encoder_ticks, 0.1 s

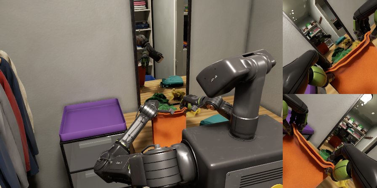R joints 48 28 -40 106 23 -61 31, 609 -85 1003, 47 17 -86, 81 30 50, 2, tips 16 39 124, 22 57 125, 3 55 125, -13 51 122, -28 53 109. L joints 52 30 -46 105 24 -60 36, 611 77 1004, 47 -18 -87, -81 30 -50, 1, tips 14 -38 124, 20 -55 126, 4 -55 125, -13 -48 122, -27 -49 109. Torso joints 405. Base. Camera -396 346 1580, 90 -17 -40, -22 -97 -6
2590,2365,1590,3249,2311,1353,2398,2,16,39,124,22,57,125,3,55,125,-13,51,122,-28,53,109,2638,2387,1524,3241,2317,1365,2459,1,14,-38,124,20,-55,126,4,-55,125,-13,-48,122,-27,-49,109,405,0,0,2048

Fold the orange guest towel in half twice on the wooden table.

2596,2359,1590,3230,2312,1361,2392,0,16,54,118,21,48,122,4,52,123,-13,52,122,-28,53,109,2644,2383,1524,3223,2321,1374,2452,0,19,-73,106,20,-34,117,5,-44,120,-13,-48,122,-27,-49,109,405,0,0,2048
